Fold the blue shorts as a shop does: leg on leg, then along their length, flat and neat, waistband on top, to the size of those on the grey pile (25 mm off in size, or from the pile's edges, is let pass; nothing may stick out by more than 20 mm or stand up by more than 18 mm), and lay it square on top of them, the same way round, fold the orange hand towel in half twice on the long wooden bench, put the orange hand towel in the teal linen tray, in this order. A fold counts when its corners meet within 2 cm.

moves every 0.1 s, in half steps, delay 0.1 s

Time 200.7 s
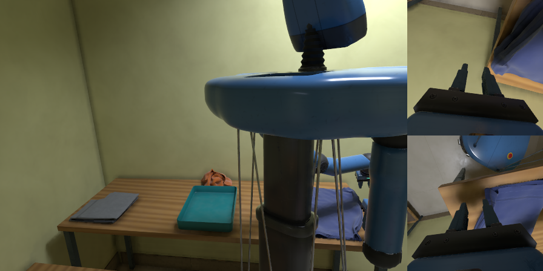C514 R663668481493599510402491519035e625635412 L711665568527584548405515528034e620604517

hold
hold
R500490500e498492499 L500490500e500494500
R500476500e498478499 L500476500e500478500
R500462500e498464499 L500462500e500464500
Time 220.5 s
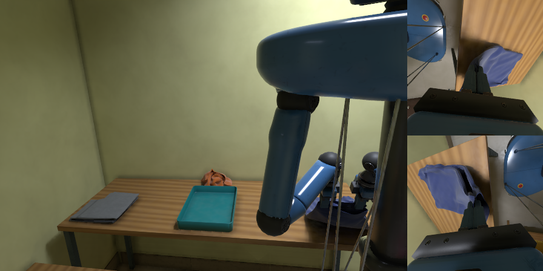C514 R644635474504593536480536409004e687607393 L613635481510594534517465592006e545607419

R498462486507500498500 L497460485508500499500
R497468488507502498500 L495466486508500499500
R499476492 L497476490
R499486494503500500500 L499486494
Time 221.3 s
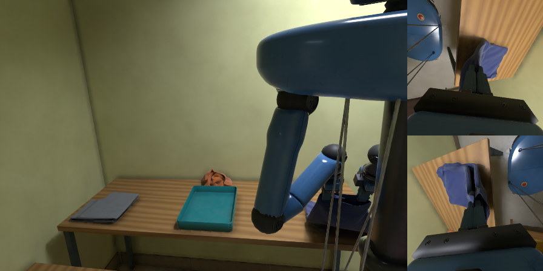C514 R643625470505591542480542411004e690607394 L613625477511591540517459589006e541606422

hold
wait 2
B503502500
B511508501
B519515501
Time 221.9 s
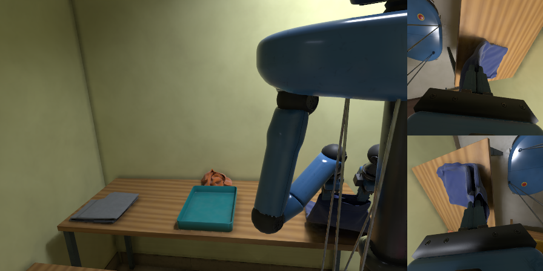C514 R643625470505591542480542411004e690607394 L613625477511591540517459589006e541606422

B523519500
B520516500
R498500503500500497500 B511508501
L502496494503500500500
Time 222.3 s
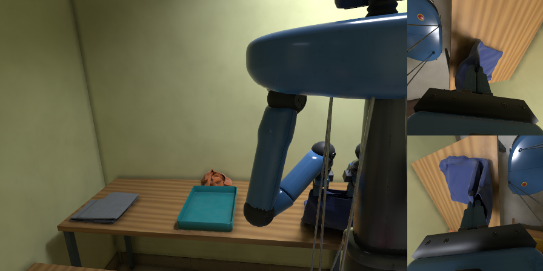C514 R637625481505591541480541411004e685607404 L607625488511591540516459590006e536606432

hold
hold
hold
hold
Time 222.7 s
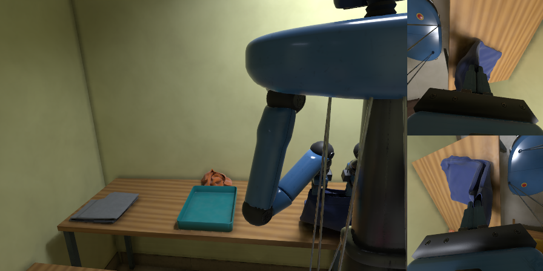C514 R638625480505591542481542411004e685607405 L607625488511591541516458589006e536606432

hold
hold
hold
hold
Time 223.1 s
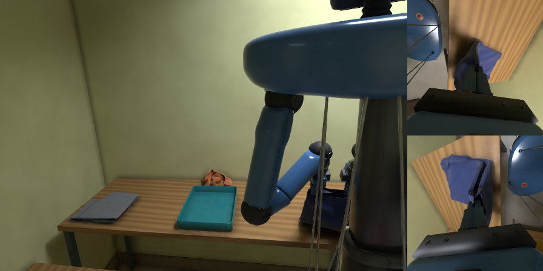C514 R637625482506591541481542411004e685607405 L606625489512591540516458589006e536606432

hold
hold
hold
hold
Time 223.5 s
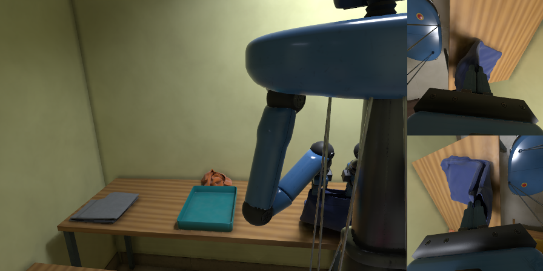C514 R638625480505591542481542411004e685607405 L607625488511591541516458589006e536606432

hold
hold
R502500504 L503498502
R503500512 L504498511
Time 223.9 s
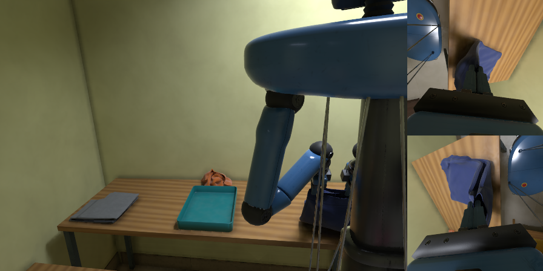C514 R637625481506591542481542411004e685607405 L607625488512591541516458589006e536606432

R507498523 L506500522
R510498533497498500500 L508500532497498500500
R511498544 L511500541
R513498551497498500500 L511498544497498500500
